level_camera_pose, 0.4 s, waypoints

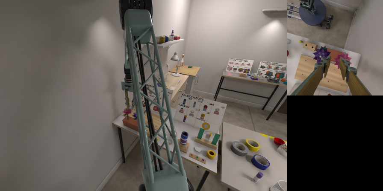R -117 624 873, -3 100 -5, -93 -1 38, 36. Base. Camera 884, 0 51 86, 100 0 0
R471656468497600495407499538036 B500500500

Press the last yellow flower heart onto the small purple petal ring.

R505661445499600497400499499033
